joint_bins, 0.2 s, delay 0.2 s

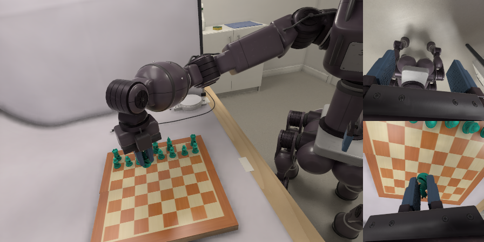R joints 85 62 -23 61 63 -103 122, 837 -468 123, 1 0 -100, -91 42 0, 15. L joints 99 42 -63 126 -103 101 -77, 525 4 100, 0 0 -100, 0 -100 0, 94. Torso joints 89. Camera 1070 -142 476, -65 -52 -55, -57 81 -10

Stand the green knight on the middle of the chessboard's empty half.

135 127 121 126 131 129 132 27 129 128 129 128 128 128 128 255 127
